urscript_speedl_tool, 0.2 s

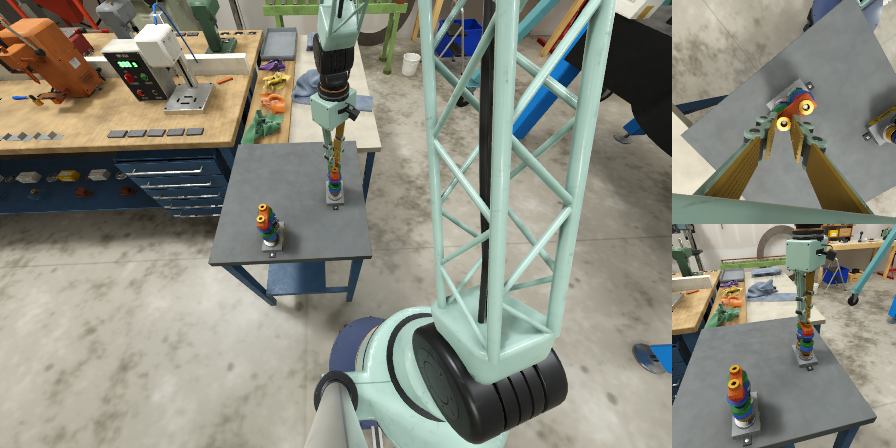R -6 597 650, 0 100 0, -67 0 -74, 25. Camera 793, 0 86 51, 100 0 0

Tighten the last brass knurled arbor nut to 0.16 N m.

speedl(in_tool([-0.001, 0.000, 0.001, 0.00, 0.00, 1.26]), a=5)
rq_move(255)
